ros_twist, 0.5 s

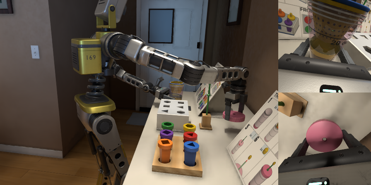R 519 -445 886, 0 0 -100, 99 12 0, 98. L 466 -60 874, 48 -86 -17, -87 -49 0, 81. Base. Camera -350 -1086 1274, 46 85 -27, 88 -47 1

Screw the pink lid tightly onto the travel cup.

right_twist: {linear: {x: -0.002, y: 0.042, z: 0.041}, angular: {x: 0.00, y: 0.00, z: 0.23}}
right_gripper: {position: 0.088}
left_twist: {linear: {x: 0.000, y: 0.000, z: 0.000}, angular: {x: 0.00, y: 0.00, z: 0.00}}
left_gripper: {position: 0.071}
cmd_vel: {linear: {x: 0.000, y: 0.000}, angular: {z: 0.000}}
